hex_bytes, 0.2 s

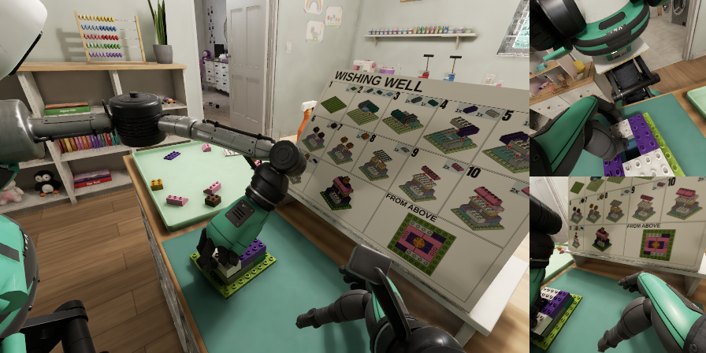R 108 328 232, -49 72 50, 72 0 70, 96, tips 15 -12 123, 21 106 124, 4 106 125, -13 107 122, -28 104 102. L -72 347 324, -18 97 16, 68 1 73, 25, tips 15 -25 124, 25 -65 126, 6 -66 124, -11 -43 56, -22 -42 51. Camera 393, 2 48 88, 100 -4 0

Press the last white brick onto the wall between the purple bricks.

7FF8007FF8008008000008008008008008008008008008008008008008008008007F57FC824800800800E48800800800800800800800800800800800800800800800
